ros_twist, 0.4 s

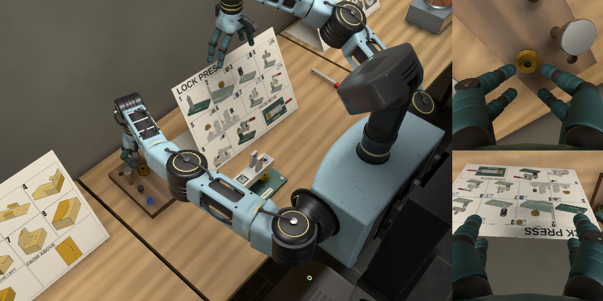R 563 -120 336, 0 0 -100, 0 100 0, 112, tips 19 -66 131, 19 66 131, -19 66 131, -19 -66 131. L 640 193 63, -1 0 -100, 67 75 0, 30, tips 19 24 130, 19 -22 129, -19 -22 130, -19 22 130. Base. Camera -129 648 1156, 43 -46 -78, -73 -68 0

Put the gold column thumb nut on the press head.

right_twist: {linear: {x: 0.000, y: 0.000, z: 0.000}, angular: {x: 0.00, y: 0.00, z: 0.00}}
right_gripper: {position: 0.112}
right_thumb: {thumb_x: 0.000, thumb_y: 0.000, thumb_z: 0.000}
right_index: {index_x: 0.000, index_y: 0.000, index_z: 0.000}
right_middle: {middle_x: 0.000, middle_y: 0.000, middle_z: 0.000}
right_ring: {ring_x: 0.000, ring_y: 0.000, ring_z: 0.000}
left_twist: {linear: {x: -0.001, y: 0.001, z: -0.031}, angular: {x: 0.00, y: 0.00, z: 0.00}}
left_gripper: {position: 0.042}
left_thumb: {thumb_x: 0.000, thumb_y: 0.008, thumb_z: 0.003}
left_index: {index_x: 0.000, index_y: -0.013, index_z: 0.002}
left_middle: {middle_x: 0.000, middle_y: -0.013, middle_z: 0.002}
left_ring: {ring_x: 0.000, ring_y: 0.013, ring_z: 0.002}
cmd_vel: {linear: {x: 0.000, y: 0.000}, angular: {z: 0.000}}
